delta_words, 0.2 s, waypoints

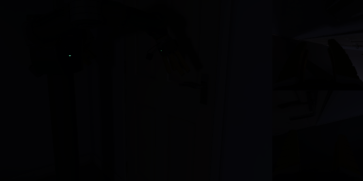R 191 146 1058, 45 89 7, 26 -6 -96, 110. L -351 158 1896, 73 69 -7, 59 -67 -46, 64. Camera 1241, 0 21 98, 100 1 0

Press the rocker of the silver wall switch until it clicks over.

R right 0 tipaway 0 L left 7 down 6 away 2 tipaway 1 tipleft 1 open 47
